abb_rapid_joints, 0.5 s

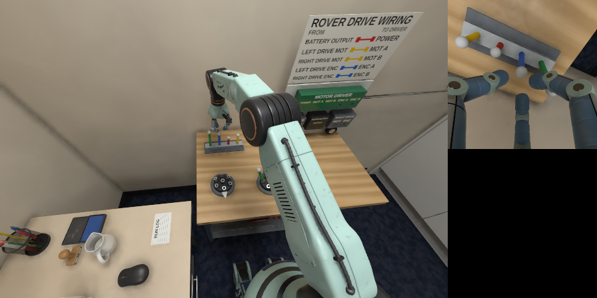R joints -15 52 51 -2 70 -70, 634 167 154, 0 0 -100, 9 100 0, 25, tips 0 -27 145, 15 9 144, -15 9 144. Torso joints 281. Base. Camera 47 202 726, 62 -6 -78, -10 -99 0
MoveAbsJ [-14.6,51.8,50.7,-1.9,70.3,-69.6], vmax, fine, tool0;
g_MoveTo 25.4;
Set_thumb [0.0,-26.9,144.9];
Set_index [15.3,8.7,143.6];
Set_middle [-15.3,8.7,143.6];
Set_torso [281.5];
Set_base [0.0,0.0,0.0];

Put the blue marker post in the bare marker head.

MoveAbsJ [-14.4,53.3,50.8,-1.9,68.6,-69.7], vmax, fine, tool0;
g_MoveTo 37.4;
Set_thumb [0.0,-26.9,146.9];
Set_index [23.3,13.7,146.6];
Set_middle [-23.3,13.7,146.6];
Set_base [-0.2,0.0,0.0];
